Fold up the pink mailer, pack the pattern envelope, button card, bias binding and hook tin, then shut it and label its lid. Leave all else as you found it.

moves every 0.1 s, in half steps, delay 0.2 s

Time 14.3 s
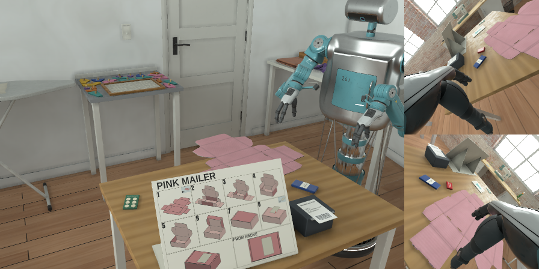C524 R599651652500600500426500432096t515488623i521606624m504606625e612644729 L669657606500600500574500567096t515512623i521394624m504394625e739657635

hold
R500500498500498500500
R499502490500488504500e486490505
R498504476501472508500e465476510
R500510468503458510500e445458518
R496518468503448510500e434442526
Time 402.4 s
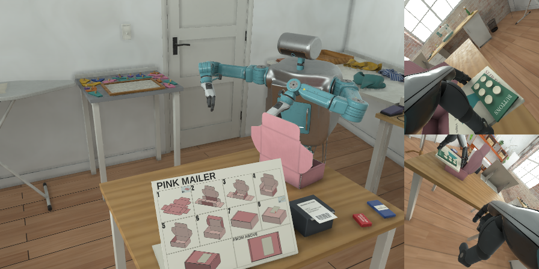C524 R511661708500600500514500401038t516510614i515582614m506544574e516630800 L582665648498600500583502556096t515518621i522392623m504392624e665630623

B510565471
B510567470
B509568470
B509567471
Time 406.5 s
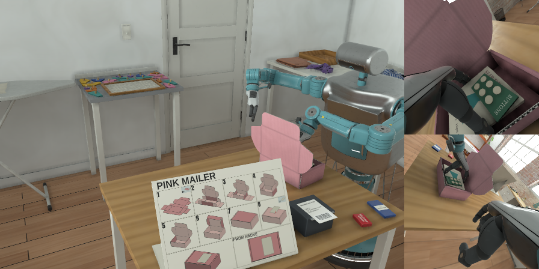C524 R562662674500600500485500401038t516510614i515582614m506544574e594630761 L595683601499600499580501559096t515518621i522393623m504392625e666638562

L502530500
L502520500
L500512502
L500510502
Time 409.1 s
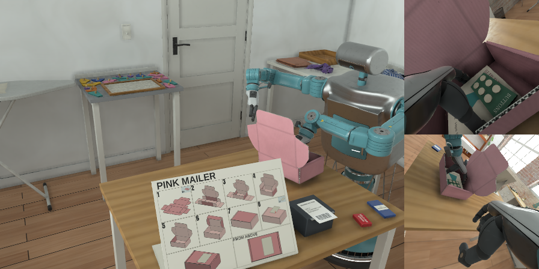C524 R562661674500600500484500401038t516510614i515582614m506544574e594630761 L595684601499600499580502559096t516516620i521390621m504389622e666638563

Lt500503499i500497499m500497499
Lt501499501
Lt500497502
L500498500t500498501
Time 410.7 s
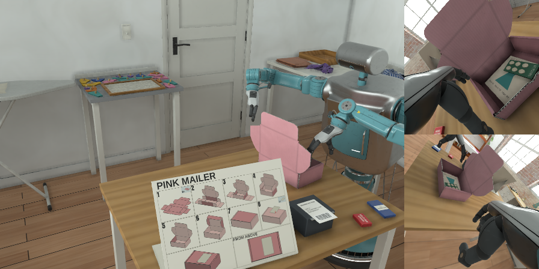C524 R562661674500600500485500401038t516510614i515582614m506544574e594630761 L621667581499600499587502549096t515520619i521387620m504386621e695631543

L575500419500512498500
L575502419500512498500
L573502419500512500500
L573502419500512500500
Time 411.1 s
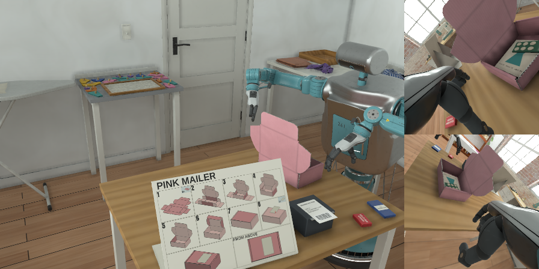C524 R562661674500600500485500401038t516510614i515582614m506544574e594630761 L637667564499600499591501541096t515520619i521387620m504386621e723632538

L573502419500512498500
L571506421500512498500
L565522428500510500500
L556542438500508500500
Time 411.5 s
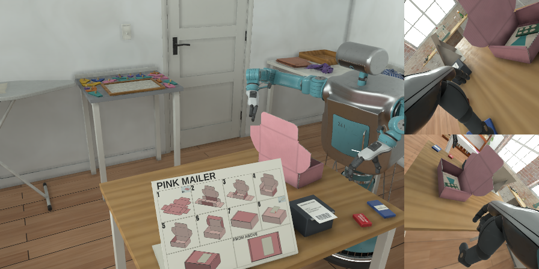C524 R562661674500600500485500401038t516510614i515582614m506544574e594630761 L653667547500600500595500532096t515520619i521387620m504386621e747631542

L536554462500506498500
L515552485
L502534498
hold
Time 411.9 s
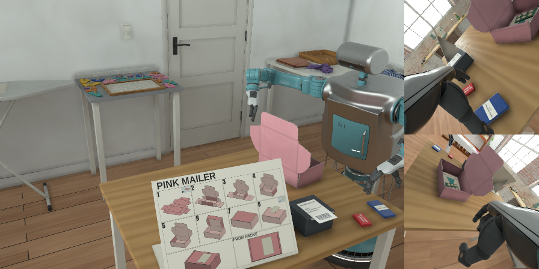C524 R562661674500600500485500401038t516510614i515582614m506544574e594630761 L664675534500600500597500526096t515520619i521387620m504386621e759630548

hold
hold
hold
hold
Lt500499501i500501501
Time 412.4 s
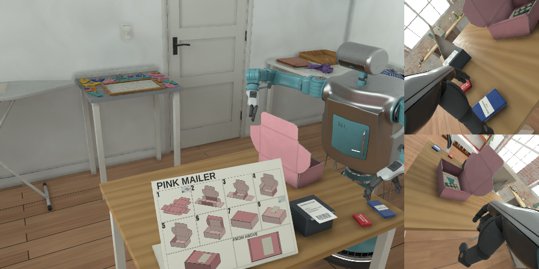C524 R562661674500600500485500401038t516510614i515582614m506544574e594630761 L664679534500600500597500526096t515520619i521387620m504386621e759631548

Lt500497502i500503502m500502501
Lt500494503i500505503m500505503
Lt500493504i500507504m500507504
Li500507503
Li500503502
hold
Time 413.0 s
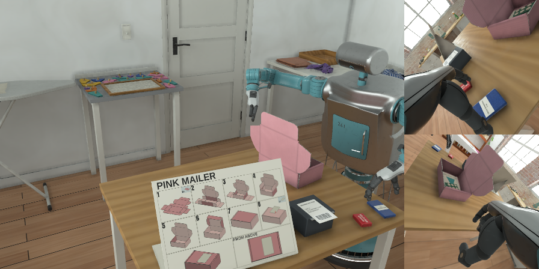C524 R562661674500600500485500401038t516510614i515582614m506544574e594630761 L664679534500600500597500526096t515515622i521392623m504391624e759631548

hold
L508522501t500493502i500502501m500504501
L516544505500498500500t500487501i500507500m500509500
L514550503t500485501i500512500m500512500
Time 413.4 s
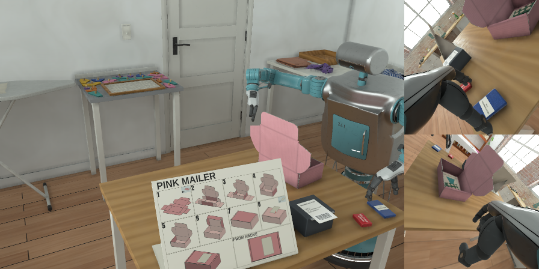C524 R562661674500600500485500401038t516510614i515582614m506544574e594630761 L664679534500600500597500526096t515512623i521396625m504393625e759631548

L504544502t500489500i500512500m500512500
L500536500t500497500i500505500m500511500
L500528500t500497500i500505500m500505500
L500518500i500501500m500499500
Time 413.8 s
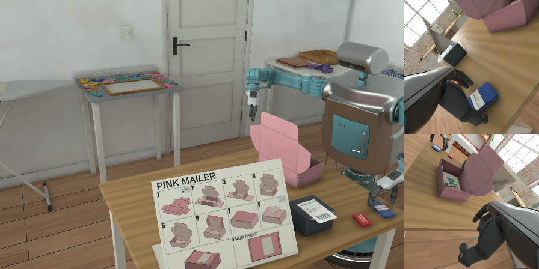C524 R562661674500600500485500401038t516510614i515582614m506544574e594630761 L666690534500600500596500527073t515496625i521408625m504407625e761631549

L500512500t500494500i500503500m500499500
Lt500499500i500502500m500503500
Lt500498500i500503500m500502500
Lt500494500i500506500m500504500
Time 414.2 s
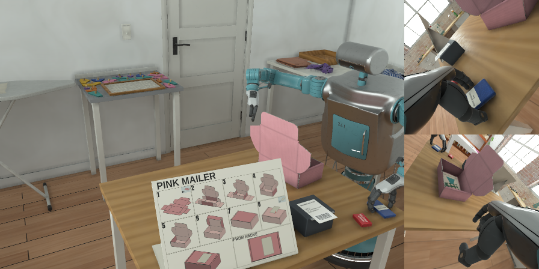C524 R562661674500600500485500401038t516510614i515582614m506544574e594630761 L666693534500600500596500527067t515493625i521411625m504409625e760632549

hold
Lt500494500i500505500m500504500
Lt501491499i500506500m500506500
Lt501490499i500506500m500506500
Lt500491499i500507500m500506500
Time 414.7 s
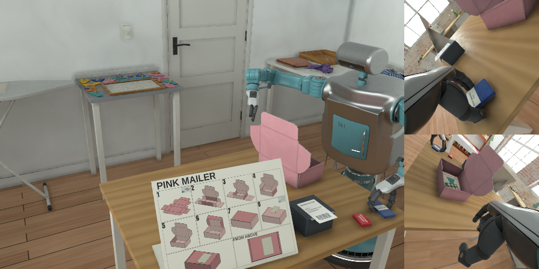C524 R562661674500600500485500401038t516510614i515582614m506544574e594630761 L666693534500600500596500527059t515489625i521417625m504413625e760632549

Lt500492499i500508499m500506499
Li500509499
Lt501492499m500504500
L500500500
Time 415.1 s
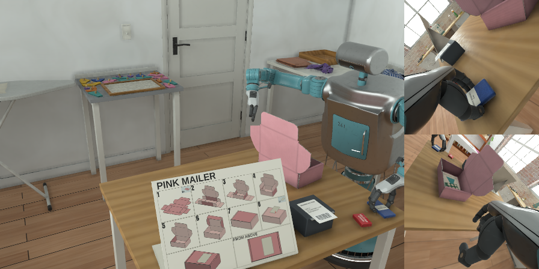C524 R562661674500600500485500401038t516510614i515582614m506544574e594630761 L666693534500600500596500527047t515482624i521421625m504419625e760632549

L500492500t501491499i500508499m500504500
L500478500
L500448500
L498422502
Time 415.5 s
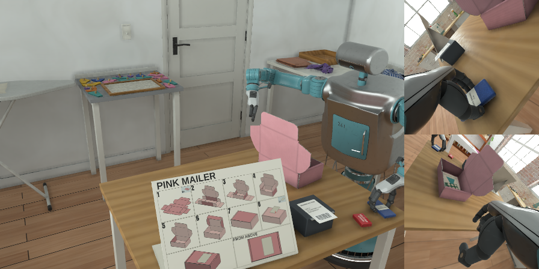C524 R562661674500600500485500401038t516510614i515582614m506544574e594630761 L666692534500600500596500527046t515482624i521422625m504421625e760632549

L491404509
L481400519500498500500
L459424541500494500500
L436454562500492500500e431502462
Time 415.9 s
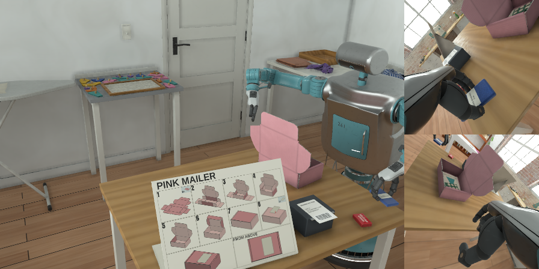C524 R562661674500600500485500401038t516510614i515582614m506544574e594630761 L666678535500600500596500527046t516482624i521422625m504421625e761630549

L423480575500490500500e411506460
L419490577500490500500e397504463
L419500581502490500500
L419498581500488502500
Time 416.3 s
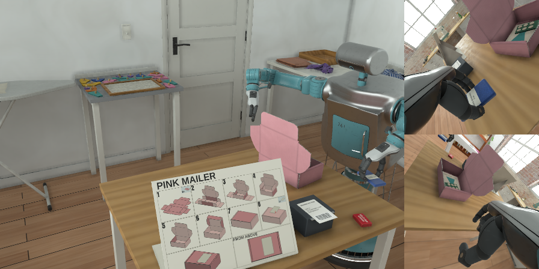C524 R562662674500600500485500401038t516510614i515582614m506544574e594630761 L654666547500600499595500532046t516482624i521422625m504421625e748630543

L419500579500488500500
L419500579500490500500
L419500579500490502500
L419500579500490502500e373492524
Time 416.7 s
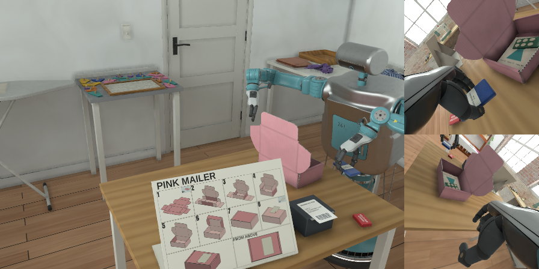C524 R562661674500600500484500401038t516510614i515582614m506544574e594630761 L637666564500600500592500540046t516482624i521422625m504421625e722632538

L419498581500490500500e374488536
L421498581500490500500e379490548
L421500579500490500500e387492557
L421500579500490502500e396490565
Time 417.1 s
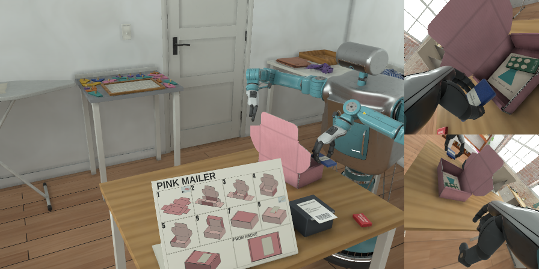C524 R562661674500600500484500401038t516510614i515582614m506544574e594630761 L620665581500600500588500547046t516482624i521422625m504421625e694630543

L419498579500490502500
L421500579500490502500
L432498569500490502500
L447498554500492502500
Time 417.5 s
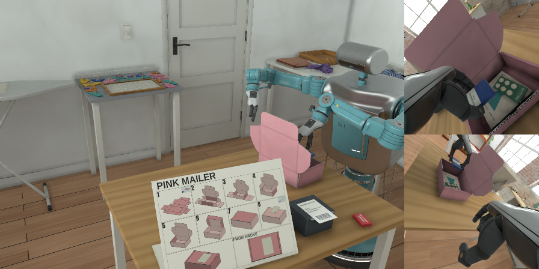C524 R562662674500600500484500401038t516510614i515582614m506544574e594630761 L603665599501600500584499554046t516482624i521422625m504421625e671629557

L470500530
L489500511
hold
hold
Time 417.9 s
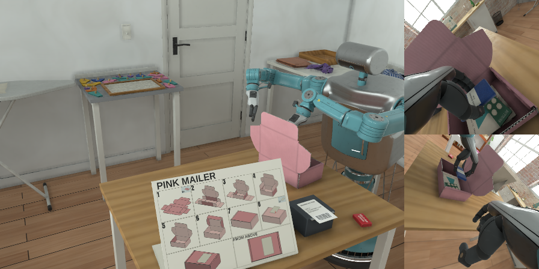C524 R562661674500600500484500401038t516510614i515582614m506544574e594630761 L591665610500600500581500559046t516482624i521422625m504421625e660628570

L494510494
L487522489
L489544491e500518498
L496564496e502528498
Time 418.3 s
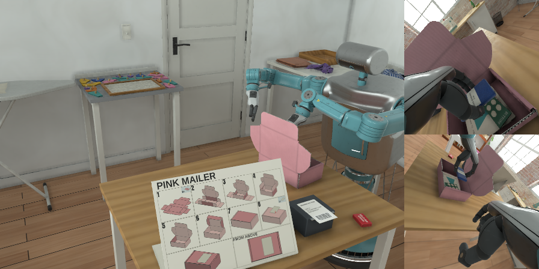C524 R562661674500600500485500401038t516510614i515582614m506544574e594630761 L591666610500600500581500558046t516482624i521422625m504421625e659629570

L500570500e502534500
L502564500500500500500
L502552500
L500540500
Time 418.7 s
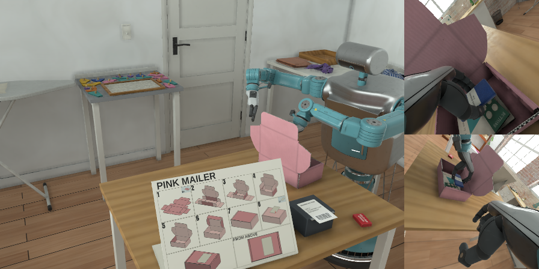C524 R562661674500600500484500401038t516510614i515582614m506544574e594630761 L589678609500600500581500558046t516482624i521422625m504421625e660634570

L500526500
L500516500
L500508500
hold
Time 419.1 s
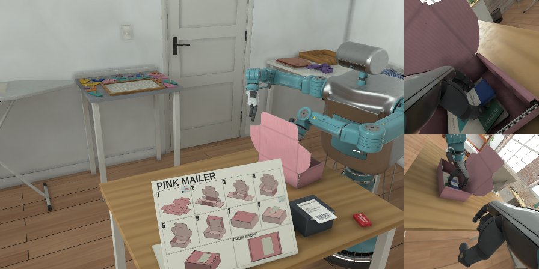C524 R562661674500600500484500401038t516510614i515582614m506544574e594630761 L589687609500600500581500558046t516482624i521422625m504421625e660639570

hold
Lt501493499i499506499m500502499
Lt500498500i500502500m500501500
Lt500501500i500499500m500499500
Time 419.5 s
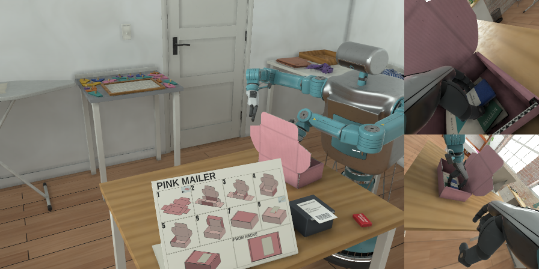C524 R562661674500600500485500401038t516510614i515582614m506544574e594630761 L589688609500600500581500558046t516482624i521422625m504421625e660640570

Lt500501500i500498500m500498500
Lt500502500i500498500m500498500
Lt500502500i500498500m500497500
Lt500504500i500496500m500496500
Lt500505500i500497500m500498500
